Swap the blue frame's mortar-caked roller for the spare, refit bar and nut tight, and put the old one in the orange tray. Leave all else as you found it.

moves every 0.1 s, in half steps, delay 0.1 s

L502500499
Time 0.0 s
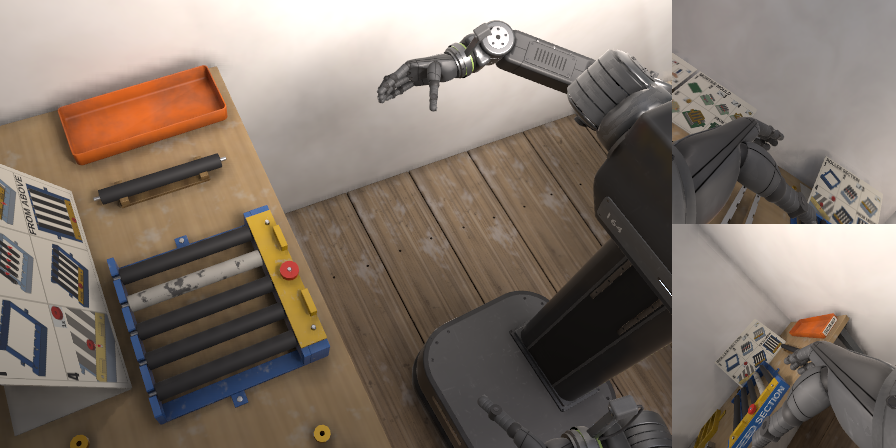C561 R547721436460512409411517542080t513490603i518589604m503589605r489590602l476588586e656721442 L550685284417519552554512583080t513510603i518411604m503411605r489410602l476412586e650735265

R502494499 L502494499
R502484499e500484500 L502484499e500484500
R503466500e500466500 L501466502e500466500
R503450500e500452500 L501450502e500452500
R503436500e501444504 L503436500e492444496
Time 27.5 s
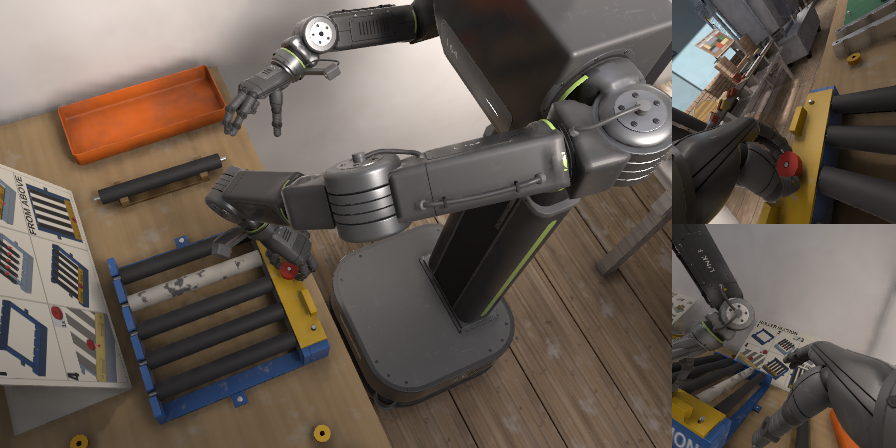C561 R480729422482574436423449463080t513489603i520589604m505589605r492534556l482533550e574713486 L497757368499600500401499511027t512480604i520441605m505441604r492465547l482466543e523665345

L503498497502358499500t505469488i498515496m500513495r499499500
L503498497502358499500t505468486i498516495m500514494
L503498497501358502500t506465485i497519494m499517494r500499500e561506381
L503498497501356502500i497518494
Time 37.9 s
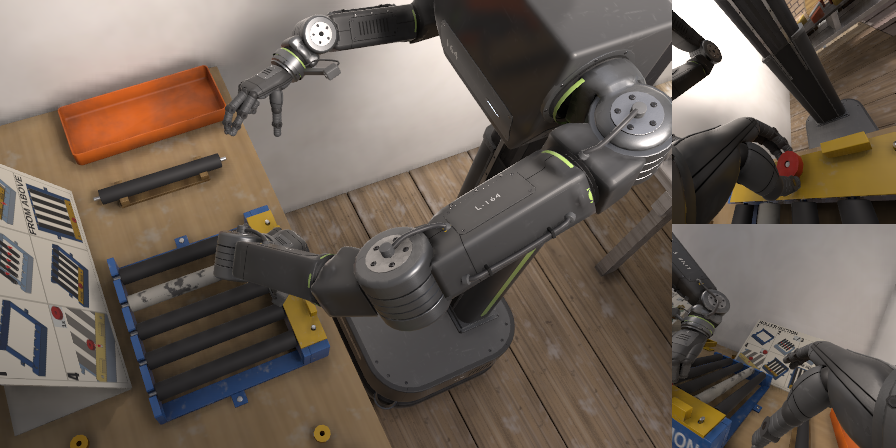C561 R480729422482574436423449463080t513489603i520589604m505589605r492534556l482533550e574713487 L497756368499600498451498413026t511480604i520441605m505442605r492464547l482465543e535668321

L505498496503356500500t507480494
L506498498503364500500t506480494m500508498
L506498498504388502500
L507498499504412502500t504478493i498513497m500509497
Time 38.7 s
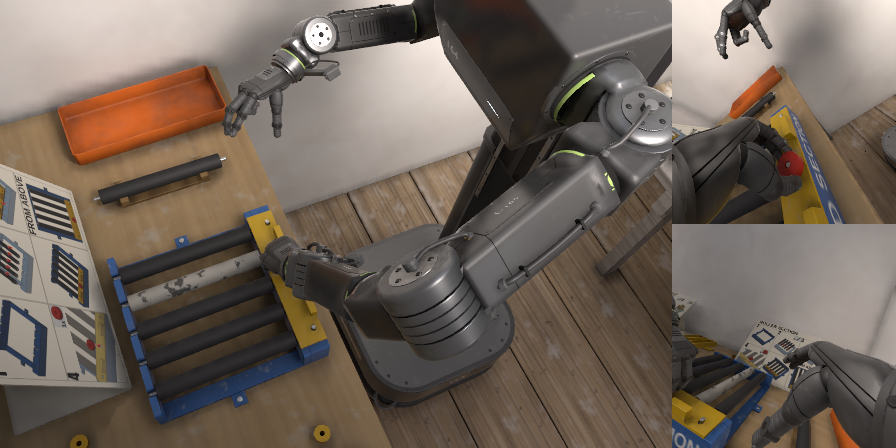C561 R480729421482574436423449463080t513489603i520589604m505589605r492533556l482533550e574713487 L496756368499600502565502424026t513481604i520442605m505443604r492464547l482465543e536652314

L504498499497372500500t505473491e515542490
L506498501496362498500i498511497e539588476
L507498499497360497500e553626483
L506500498499358496500t506474492i498510497m500507498
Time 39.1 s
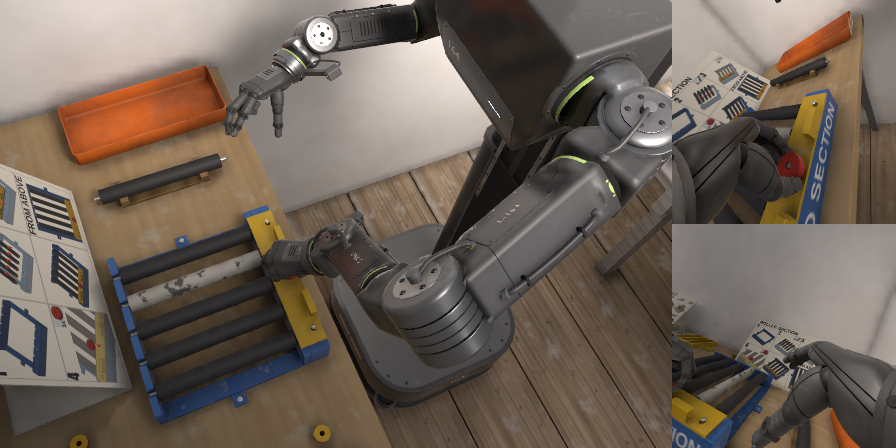C561 R480729421482574436423449463080t513489603i520589604m505589605r492534556l482533550e574713487 L496756367498600501599502490026t512482604i519443605m505444605r492464547l482465543e540663311

L506500498500362497500t506476493m500506498
L507500505500370497500t505478494i499510498m500506498e448524581
L505500506499374498500i499509498m500505498e393444623
L501500502497370500500t503480494i499511497e378404651
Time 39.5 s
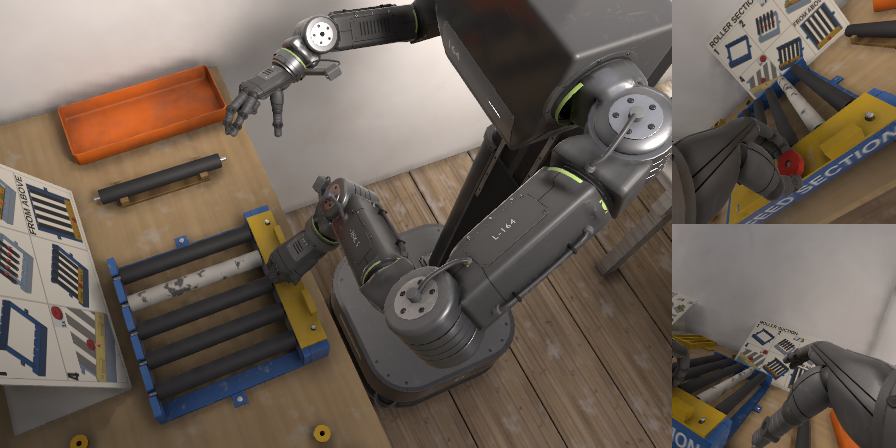C561 R480729421482574436423449463080t513489603i520589604m505589605r492533556l482533550e573713487 L497756368501600502578498562026t513479604i519440606m505441605r492464547l482465543e535671321

Re502502493 L500496500496380501500t504482495m500508498e409420636
L500490500496418501500t504480494i499513497m500509498
L500490500t504475492i498514496m500509497e478474543
L500490497t505476492
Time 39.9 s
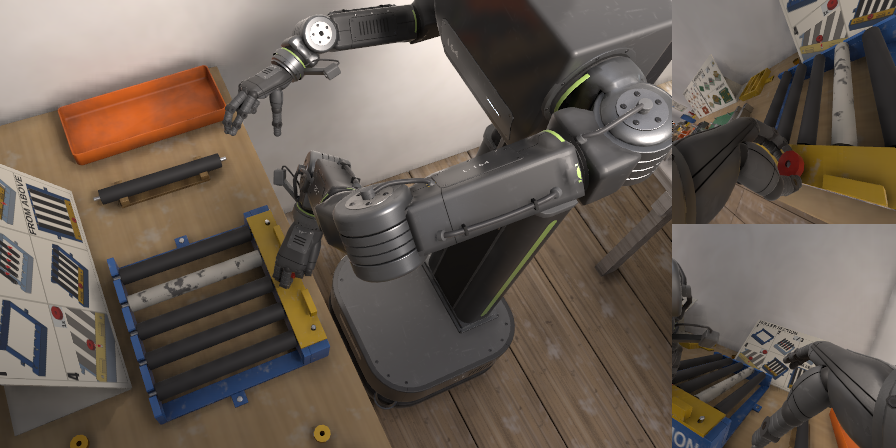C561 R480729422482574436423449463080t513489603i520589604m505589605r492534556l482533550e574713486 L497756368500600500536500593026t513480604i520441605m505442605r492464547l482465543e524661338

Lt505477493i498513497
Lt504478493m500508497
hold
Lt503480494i499511497m501506498
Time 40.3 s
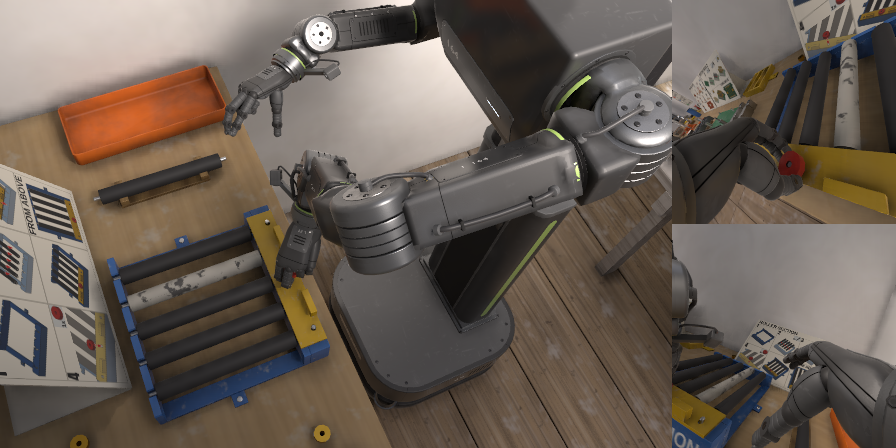C561 R480729422482574436423449463080t513489603i520589604m505589605r492533556l482533550e574713486 L497756367500600500535500594026t514481605i519441606m505443605r492464547l482465543e523660339

Lt502484495i499509497m501505498
L500496500t501493499i500504499m500502499
L500500500t500501500i500499500m499500500
L500502500m499499500
L500502500500502500500t500501500i500498500m500498500
L502502499500536500500t501501500i500497500m500497500e505498483
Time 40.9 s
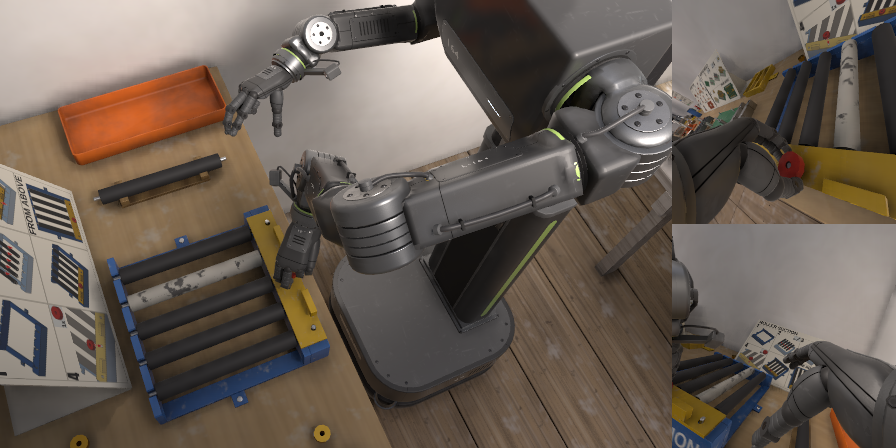C561 R480729422482574436423449463080t513489603i520589604m505589605r492534556l482533550e574713486 L497756367500600500535500594030t513483605i519439606m504441605r492464547l482465543e523660339

L502500499500582500500t501504500i500495500m500495500e516500453
L504500499500618500500t500508500i500493500m500492500r500501501l500501503e537510413
L504498499500634500500t499506500m501494500r500502505e557516387
L504498499501640502500t499503500i501498500r500501504l501502503e574522378
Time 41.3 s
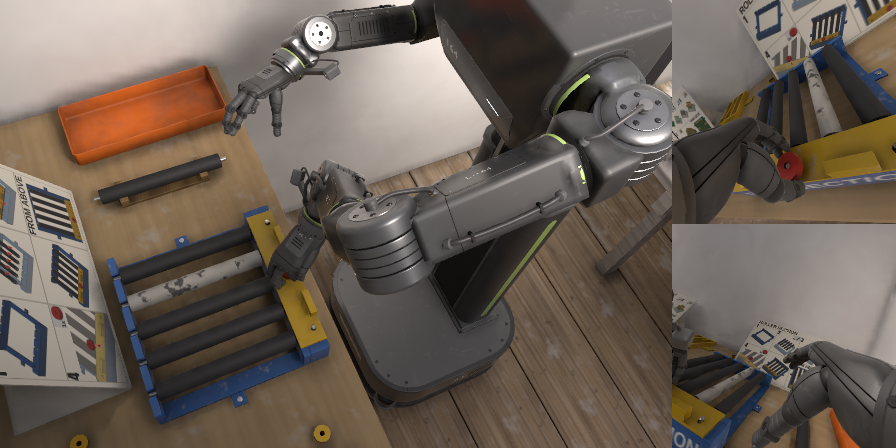C561 R480729422482574436423449463080t513489603i520589604m505589605r492533556l482533550e574713486 L497756367501600500580499561044t513490605i519433606m505434605r492465549l482466545e528661328

L504498499501642502500r500501503l501501503e583518381
L504498499501644502500t500499500r500501504l500501503
L503498500503644503500r500501504l500500503
L503498500503644503500
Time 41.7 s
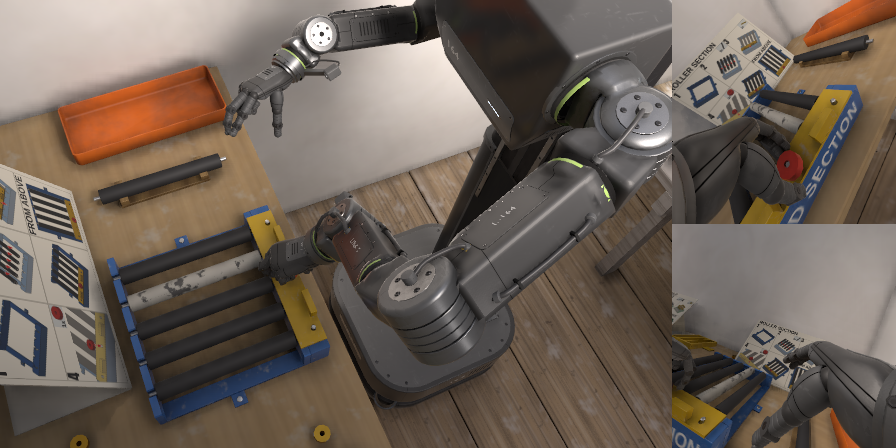C561 R480729421482574436423449463080t513489603i520589604m505589605r492533556l482533550e574713486 L497756368500600499598499482044t513490605i520432606m505433605r492466554l482467549e539661312

L504498499501642502500
L503496497500642500500
L503496497500642497500
L503496497500642497500e469498538
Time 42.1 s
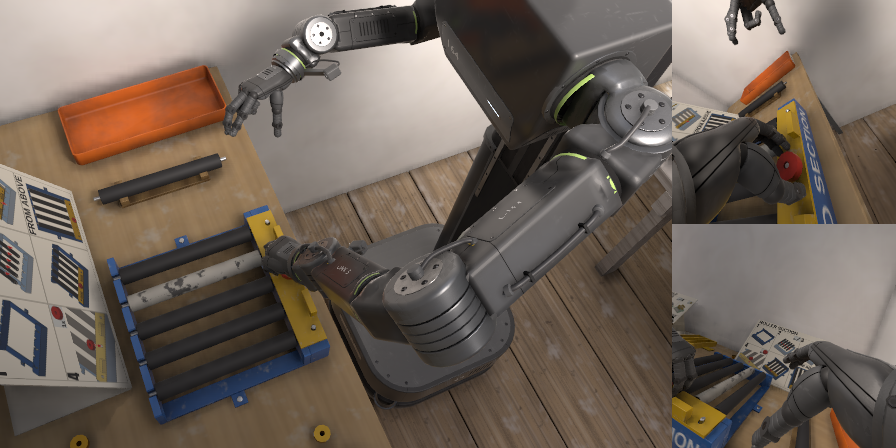C561 R480729421482574436423449463080t513489603i520589604m505589605r492534556l482533550e574713486 L497756368499600499553500415044t513489605i520432606m505433605r492466555l482467550e536653313

L503496497500642497500e476528537
L503498497499642498500e483552539
L503500495499642498500e484572549
L503500495497642500500e482578561
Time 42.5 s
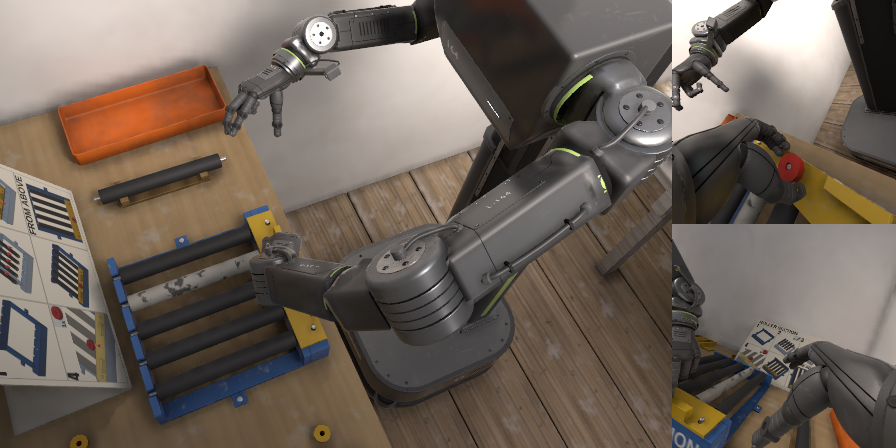C561 R480729422482574436423449463080t513489603i520589604m505589605r492533556l482533550e574713486 L497756368499600501473500404044t513489605i520432606m505433605r492466555l482467550e533660319

L503502495496640498500
L502500496496640498500
L503500500496640498500
L503498503499642498500e457492612
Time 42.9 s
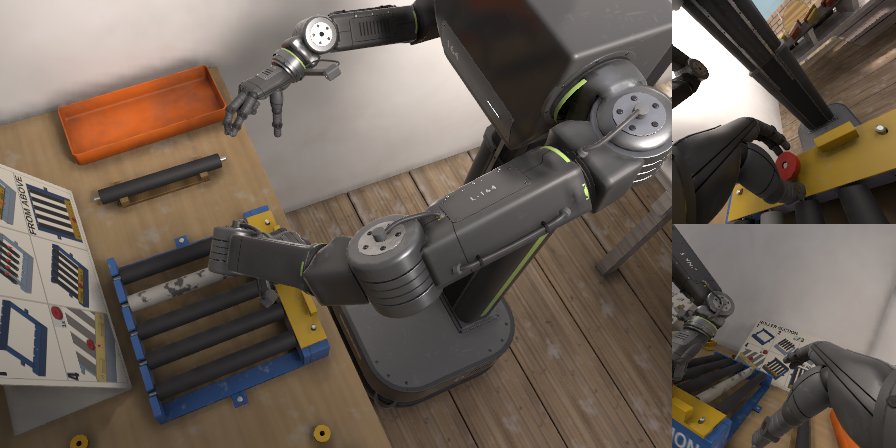C561 R480729422482574436423449463080t513489603i520589604m505589605r492533556l482533550e574713486 L497756367499600500411499454044t513489605i520432606m505433605r492466555l482467550e527668333

L503498503497642500500e457468612
L501496502497642500500
L500496497497642500500
L502496499497642500500e487476539
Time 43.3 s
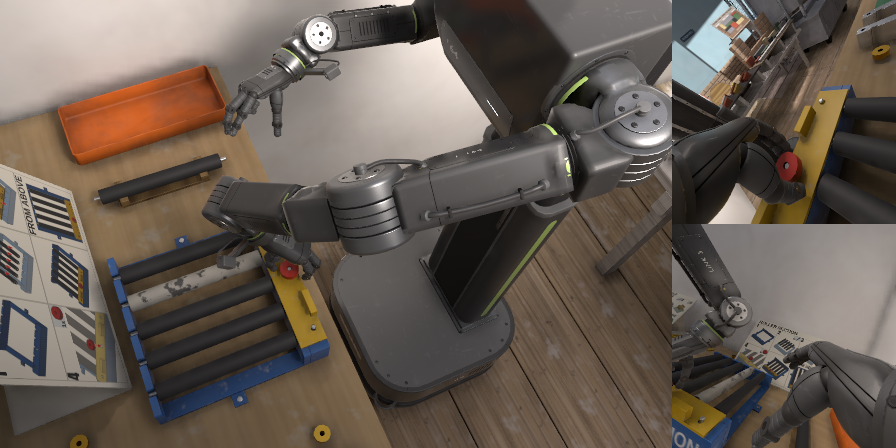C561 R480729422482574436423449463080t513489603i520589604m505589605r492533556l482533550e574713486 L497756367499600501406499534044t513489605i520432606m505433605r492466555l482467550e521662349

L503498497497644500500e494482512
L503498500499644498500e500490490
L501498502499642498500e503494475
L500498503500642500500e507498458
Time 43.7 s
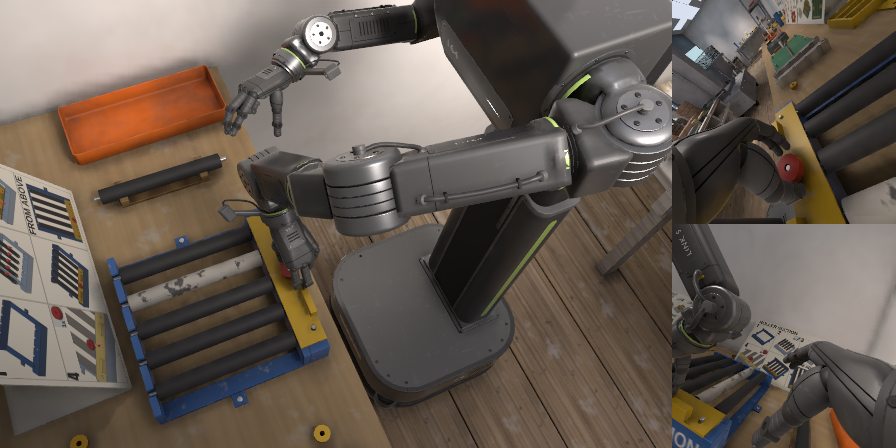C561 R480729422482574436423449463080t513489603i520589604m505589605r492533556l482533550e574713486 L497756367501600500462500593044t513489605i520432606m505433605r492466555l482467550e521660349

L501498502500642500500m500499500e513504443
L503498503501642502500e519504431
L503498503500638503500
L504498505501604502500
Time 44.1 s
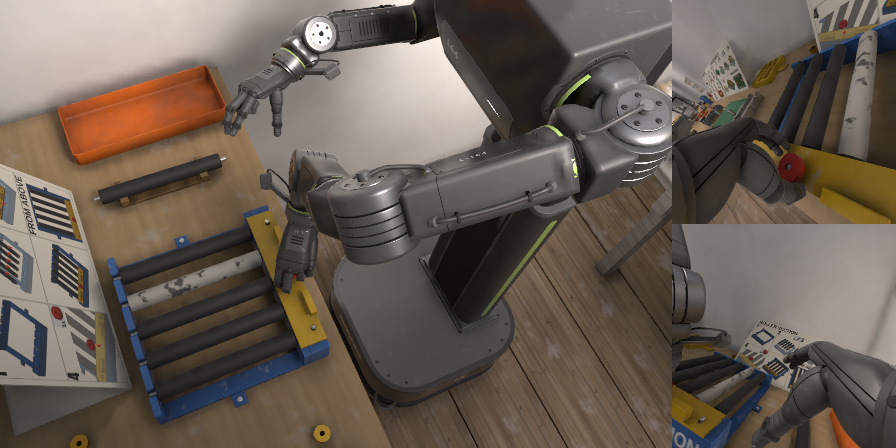C561 R480729422482574436423449463080t513489603i520589604m505589605r492533556l482533550e574713486 L497756367500600500542500591044t513489605i520432606m505432605r492466555l482467550e523659339

L505498503501560502500
hold
hold
hold
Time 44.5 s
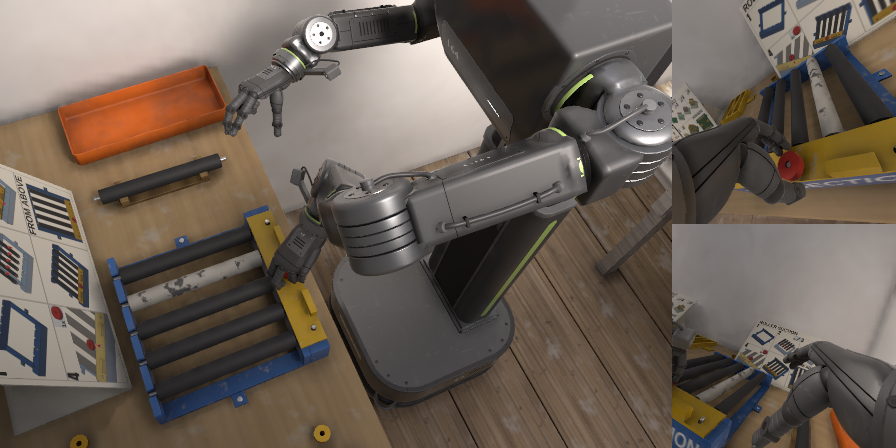C561 R480729422482574436423449463080t513489603i520589604m505589605r492533556l482533550e574713486 L497756368500600500565500576044t513489605i520432606m505432605r492466555l482467550e524657336

L503500497500500500500
Lt500496500i500505500m500504500
L502500499t500490500i500511500m500510500
Lt500496500i500502500m500502500
Lt501482496i499508498m500508498r500500499l500500499
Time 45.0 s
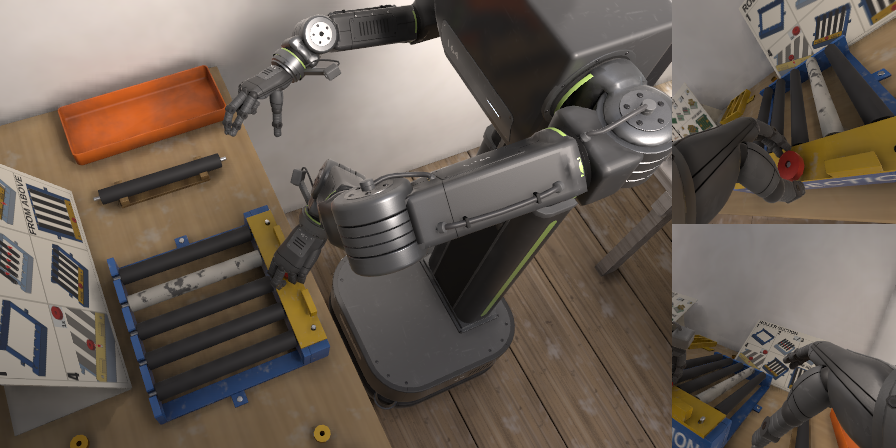C561 R480729422482574436423449463080t513489603i520589604m505589605r492533556l482533550e574713486 L497756367500600500565500576032t513484605i520439606m505439605r492466555l482467550e524657336

Lt503468488i498515495m500515494r500500498l500500498
L502500499t505458478i498522492m499521491r500500497l501500498
L500500497500482500500t505460480m499519492l501500498
L500498497500440500500t506459479i497522492m499520492r500500498l501499498
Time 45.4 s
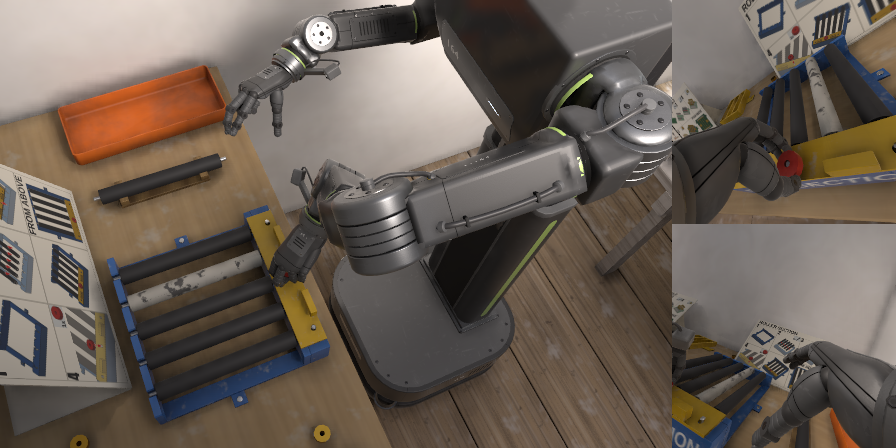C561 R480729422482574436423449463080t513489603i520589604m505589605r492533556l482533550e574713486 L497756368500600500564500577025t512479604i521441605m505442604r492466553l482467548e524657337

L500498497498398501500t506462481i496521493m500518493r500500498l500500498e493526539
L500498497498372501500t507465484i497518494m500515494r500500498l500500498e485512561
L502498499498362501500t506469488i498515496m501511496r500500498l500500498e483502568
L502498499500358500500t505474491i499511497m501508497r500500498e485502564
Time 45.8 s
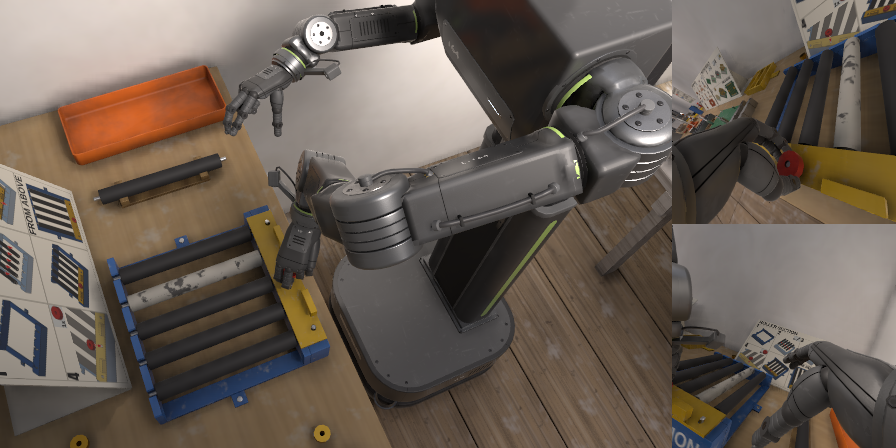C561 R480729422482574436423449463080t513489603i520589604m505589605r492533556l482533550e574713486 L497756367500600500514500599025t511481604i520442605m504443604r492467550l482467546e522660344

L500498497500356500500t505479494i498509498m501506498r500499498l500499498e490504552
L500498497500356500500t505482495i498508498m500505498e495510538
L500498497498356501500t505483496i498507499m500505499e501516517
L500498497498358501500i499506499m500504499r499499499l500499499e506518498
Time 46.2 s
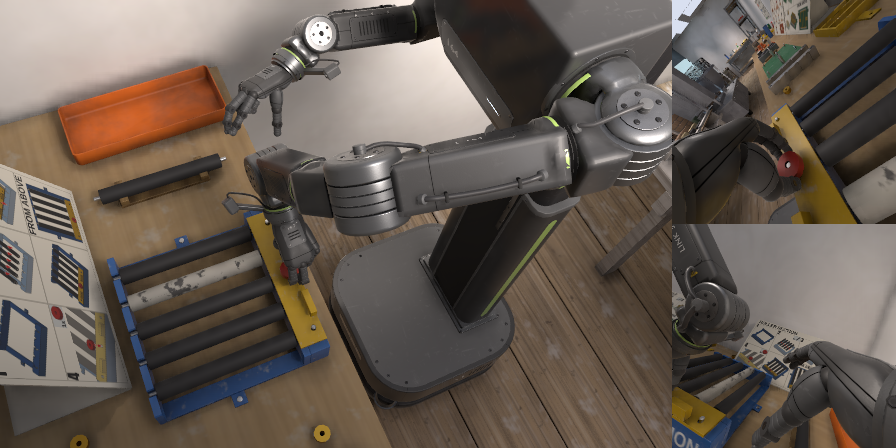C561 R480729422482574436423449463080t513489603i520589604m505589605r492534556l482533550e574713486 L497756368500600500436500577027t511482604i520442605m505442604r492466548l482466543e521661351

L500500497501358502500t505479494i499508498m500506498
L503500497501358502500t505475492i499510497m500508497e520534440
L503500497501356502500t505471490i499513496m500511496r500499499e530538414
L503500495500356500500t505468488i498515496m500513495e540534398
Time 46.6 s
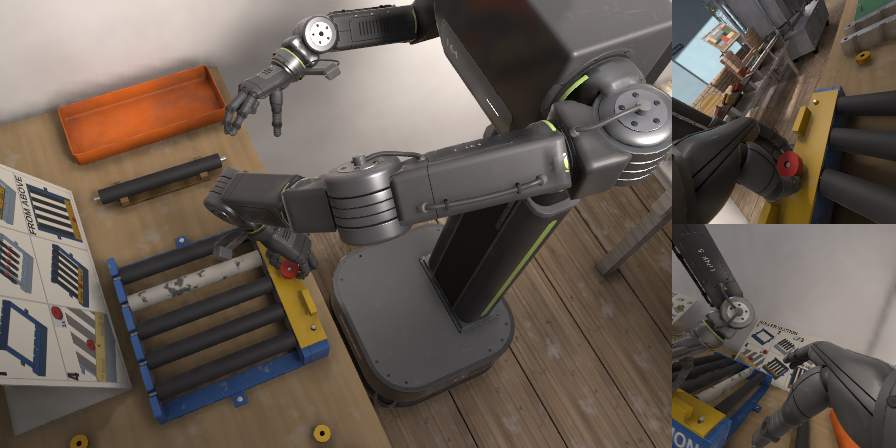C561 R480729422482574436423449463080t513489603i520589604m505589605r492533556l482533550e574713486 L497756368499600500400499505027t512481604i520442605m505442605r491465547l482465543e524665343

L503500495502356499500t505467487i498515495m500513495
L505500496502356499500t506468487r500499500e554512386
L505500496503356500500t507471489i498513496m500512496e565506383
L503498497501356502500t508474491i497511497m500511496
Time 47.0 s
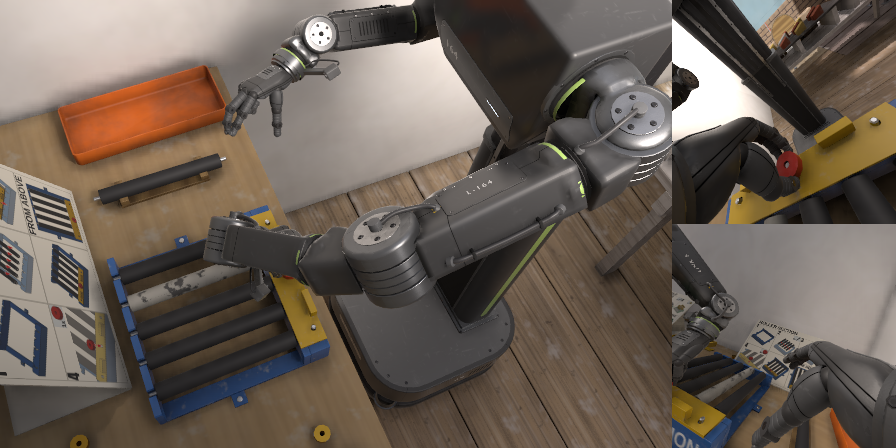C561 R480729422482574436423449463080t513489603i520589604m505589605r492533556l482533550e574713486 L497756368500600499429499430025t510480604i521443605m505442604r492464547l482465543e532668325

L503498497501358502500t508476492i497510497m500510497
L503498497501358502500t507478493m500509497
L503498497503366500500t505479494
L504498499504388502500
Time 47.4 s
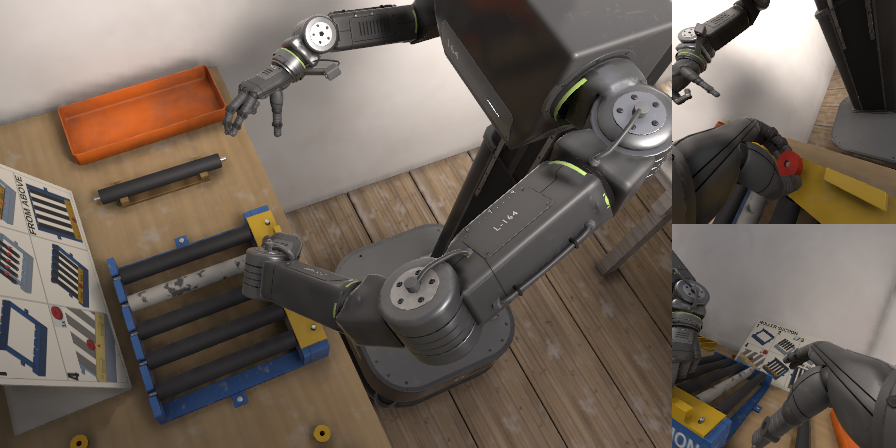C561 R480729422482574436423449463080t513489603i520589604m505589605r492533556l482533550e574713486 L497756367500600498503498400026t514480604i520441605m504442605r492464547l482465543e540663311

L506498501504412502500t503478493
L506498501504428502500t503477493i499513497m501510497
L504498502503430500500t503475491m501511496e469452528
L501498502503412500500t504474491i498514497e479478522
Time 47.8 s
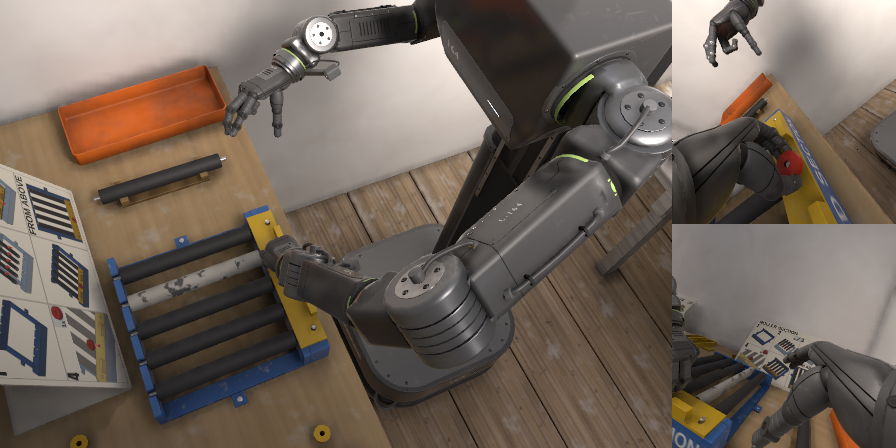C561 R480729421482574436423449463080t513489603i520589604m505589605r492533556l482533550e574713486 L497756368500600500553500415026t513480604i520442605m505442605r492464547l482465543e536652313

L503498500500386500500i498512497e498510504
L504498499497368500500t506474492i498510497m500509497e521552485
L504500499496360498500t505476493i498508497m500507497e545604476
L504500499496360495500t505479494i498507498m500506498e553630486
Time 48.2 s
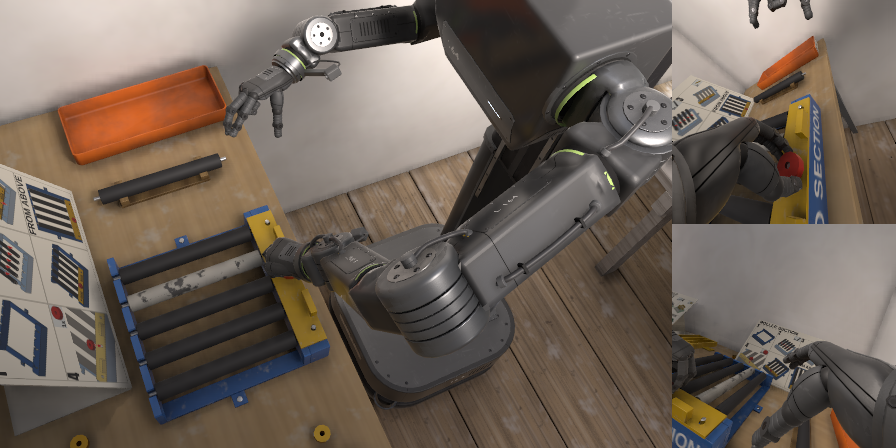C561 R480729421482574436423449463080t513489603i520589604m505589605r492533556l482533550e574713486 L496756368498600502593502464026t512482605i520443605m505443605r492464547l482465543e538659312

L505500496499360496500t505481495i499506498m500505498
L506500498500364497500e501590548
L505502503499368498500t504479494i499509498m500507498e428498595
L504500505497370500500t502474492i498512497m500509497e384428636
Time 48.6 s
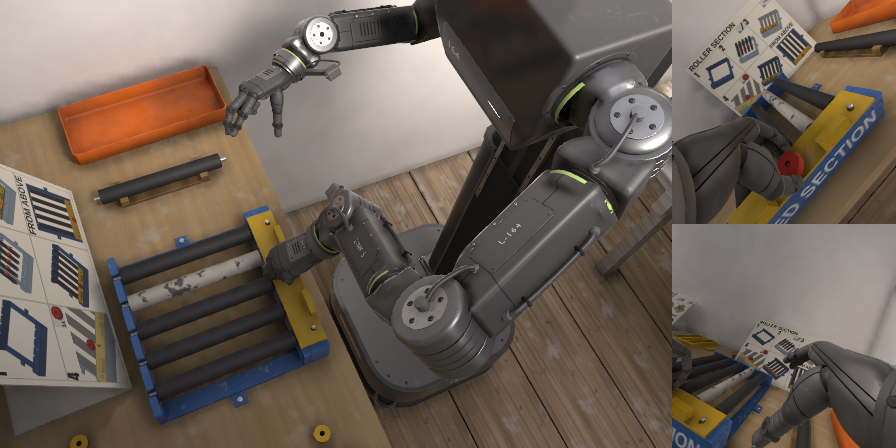C561 R480729421482574436423449463080t513489603i520589604m505589605r492533556l482533550e574713486 L497756367501600501590499543026t515481604i520441605m505442604r492464547l482465543e539673317

L500498500496366501500t502470488i497516495m500512495e383406654
L500494497496388501500t504470488i497518495m500514495e422428626
L500490497496430501500
L502488499i498517495
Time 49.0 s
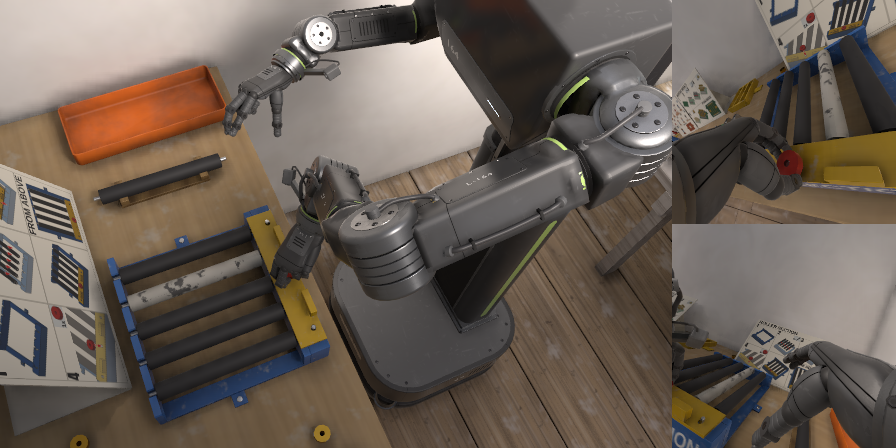C561 R480729422482574436423449463080t513489603i520589604m505589605r492533556l482533550e574713486 L497756368500600501542499591025t514480604i520441605m504442604r492464547l482465543e524661337

Lt503471489i498516495m500513495
Lt502474491i498514496m500511496
L502498499t501477493i498512497m501509497
Lt500480493i499511497m501507497
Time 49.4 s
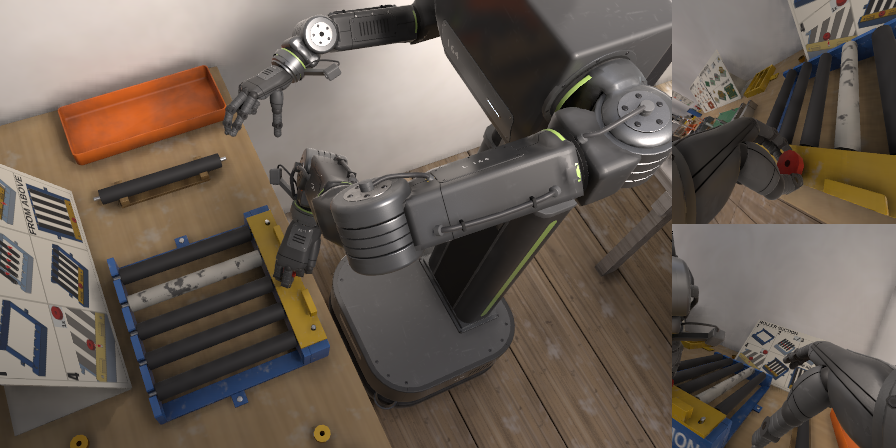C561 R480729422482574436423449463080t513489603i520589604m505589605r492533556l482533550e574713486 L497755368500600500535500594026t515480604i520441605m504442604r492464547l482465543e523660339

Lt500482495i499510498m501507498
L502494499t500484495m501506498
L503478497t501482495m500507498e496478501
L504464492500502500500t501480494i498511497m500508497e495460494
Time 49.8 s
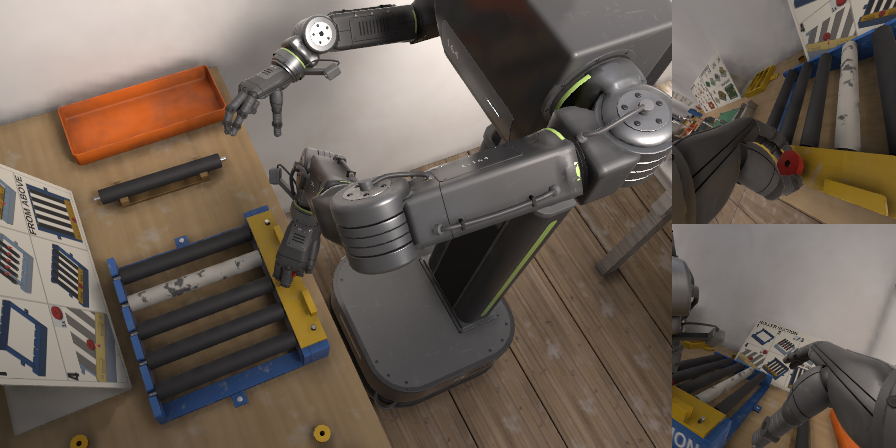C561 R480729422482574436423449463080t513489603i520589604m505589605r492533556l482533550e574713486 L497754367500600500535500594026t513480604i520441606m505441605r492464547l482465543e523659338

L513462471500514500500t502477493i498512497m500510497e500448477
L524470447500526500500t502475492i498513496m500511496e512452449
L533480427500538500500t502474491i498514496e530468419
L538490417500544500500e546484398
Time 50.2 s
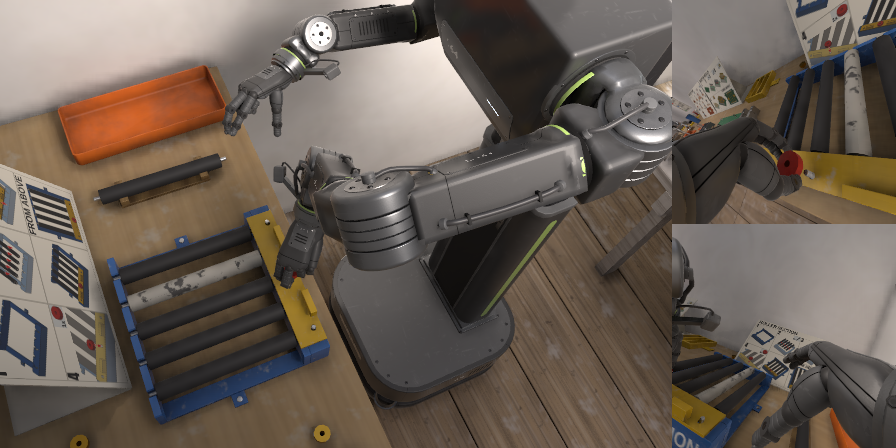C561 R480729422482574436423449463080t513489603i520589604m505589605r492533556l482533550e574713486 L499749362500600500544500590026t513480604i520441606m505442605r492464547l482465543e525651331

L540494413500546500500e558490391
L540496413500546500500t502475492e570492389
L540496413500546500500e583494389
L542498415500546500500t502477492i498513496m500510496e597500391
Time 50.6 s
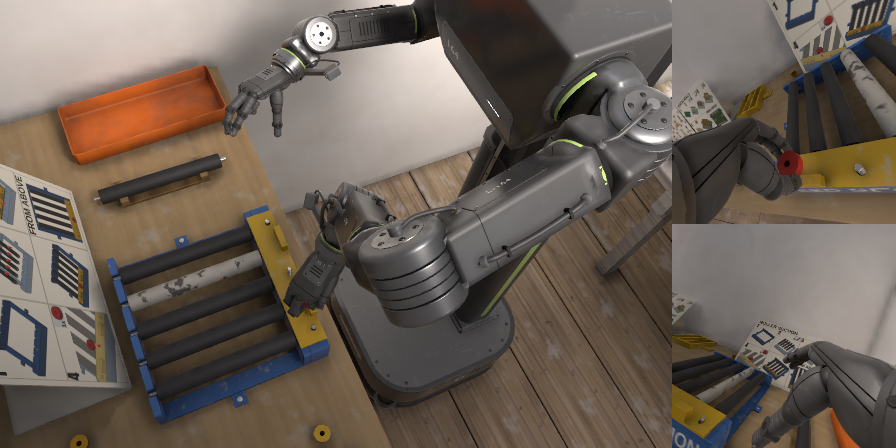C561 R480729421482574436423449463080t513489603i520589604m505589605r492533556l482533550e574713486 L505748348500600500566500575026t513480604i520441606m505442605r492464547l482465543e536650313

L542498415500546500500t501479493i498512496e611498392
L542502415500546500500t501480494i498511497m500509497e620502403
L540518416500544500500m500508497e624518418
L538542420500538500500t501478493i498512497m500509497e621534433
